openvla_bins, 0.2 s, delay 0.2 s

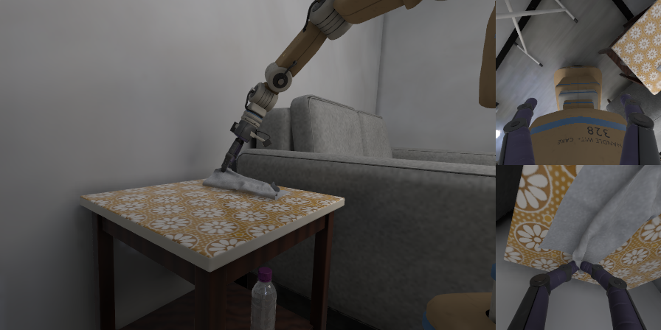R -67 7 794, -48 87 6, -10 1 -99, 0, tips 0 -7 146, 0 10 147. L 101 -277 85, -3 99 11, -9 -12 99, 126, tips 0 75 146, 0 -74 147. Camera 650, 3 -99 -11

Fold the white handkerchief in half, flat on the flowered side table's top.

130 130 130 126 128 129 0 128 128 128 128 128 128 128 128 128 128 128 128 255 128 128 128 128 128 128
